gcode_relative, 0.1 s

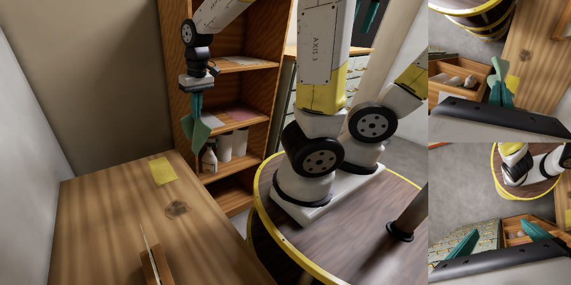R 296 -299 1349, 0 0 -100, 0 100 0, 110. L 446 303 1078, 7 2 -100, -6 100 1, 2. Camera -147 581 1363, 73 -44 -53, -51 -86 1

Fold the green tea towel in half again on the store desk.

T1 G91 G1 X-0.1 Y-0.3 Z-0.1
T2 G91 G1 X0.9 Y-0.6 Z0.5 A-0.3 B-0.3 C-0.4 S3.2
